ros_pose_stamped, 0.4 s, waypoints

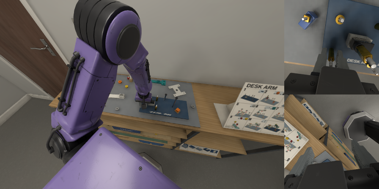R 391 -335 301, 0 0 -100, -99 10 0, 94. L 408 229 47, 0 0 -100, 40 -91 0, 25. Base. Head 34 52. Camera 113 42 615, 52 34 -78, 56 -83 0
right_pose: {position: {x: 0.3910, y: -0.3354, z: 0.3011}, orientation: {x: 0.669, y: -0.743, z: 0.000, w: 0.001}}
right_gripper: {position: 0.0940}
left_pose: {position: {x: 0.4080, y: 0.2286, z: 0.0473}, orientation: {x: -0.978, y: -0.207, z: -0.001, w: 0.000}}
left_gripper: {position: 0.0248}
base: {forward: 0.0000, left: 0.0000, turn_left: 0.000}
head: {pan: 0.589, tilt: 0.901}

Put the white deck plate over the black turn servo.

right_pose: {position: {x: 0.3907, y: -0.3355, z: 0.3014}, orientation: {x: 0.675, y: -0.738, z: -0.001, w: 0.001}}
left_pose: {position: {x: 0.4077, y: 0.2285, z: 0.0720}, orientation: {x: -0.979, y: -0.203, z: -0.001, w: 0.001}}
